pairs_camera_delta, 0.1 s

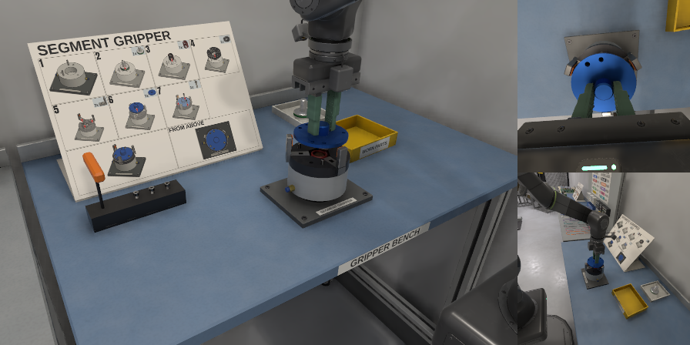R 112 -84 748, -1 86 51, 84 -27 47, 27. Base. Camera 459, 1 -86 -51

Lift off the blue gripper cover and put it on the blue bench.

position x=+0 y=-7 z=-5 grip=-27 | base forward=+0 left=+0 turn_left=+0.0
